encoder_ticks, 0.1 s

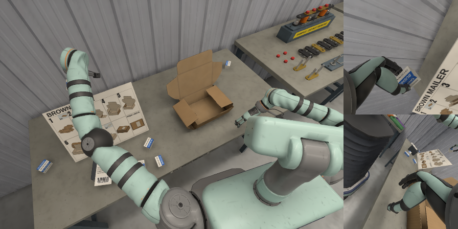R joints 27 77 -22 123 126 -78 -25, 371 -254 110, 0 2 -100, 7 100 2, 55, tips 13 6 105, 18 73 105, 3 74 105. L joints 90 59 -42 45 72 -95 25, 677 489 358, -6 47 -88, -99 -12 0, 27, tips 11 -18 104, 17 -58 105, 3 -58 106. Torso joints 232. Base. Camera 37 234 896, 54 -16 -83, -30 -95 -2
2352,2925,1796,3443,3482,1166,1764,55,13,6,105,18,73,105,3,74,105,3076,2719,1573,2558,2865,970,2328,27,11,-18,104,17,-58,105,3,-58,106,232,0,0,2048

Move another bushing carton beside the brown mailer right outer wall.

2365,2924,1789,3459,3470,1168,1787,55,13,6,105,17,73,105,3,74,105,3066,2733,1579,2563,2871,977,2318,13,13,-45,95,17,-40,99,3,-48,102,232,-4,35,2099
